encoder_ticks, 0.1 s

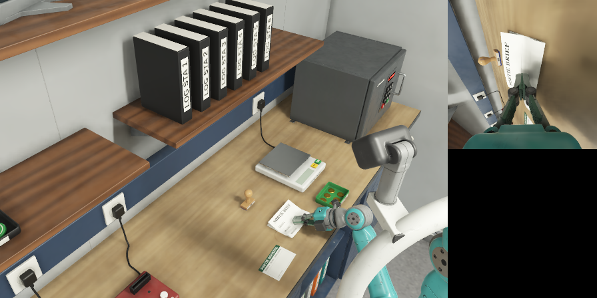R joints -12 -2 133 34 -81 60, 768 228 916, 52 68 -52, -32 -41 -85, 0. Camera -235 647 2029, 79 -12 -60, -14 -99 1
1916,2025,3556,2438,1126,2731,0

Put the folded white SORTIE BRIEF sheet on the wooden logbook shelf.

1978,2000,3579,2478,1093,2694,0
